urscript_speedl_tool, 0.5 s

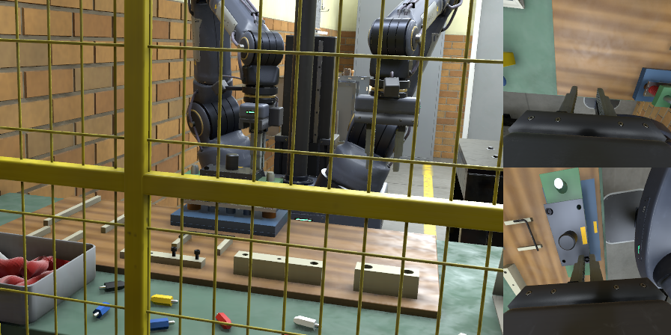R 21 240 1236, 0 100 0, 31 0 95, 9. L 246 211 1126, 0 100 0, -97 0 26, 37. Base. Camera 376, 1 20 98, 100 -4 0

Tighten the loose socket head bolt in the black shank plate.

speedl(in_tool([-0.001, -0.001, 0.000, -0.01, 0.00, 0.08]), a=5) # right
rq_move(200) # right
speedl(in_tool([0.000, 0.000, 0.000, 0.00, 0.00, 0.00]), a=5) # left
rq_move(170) # left
set_base([0.000, 0.000, 0.000])
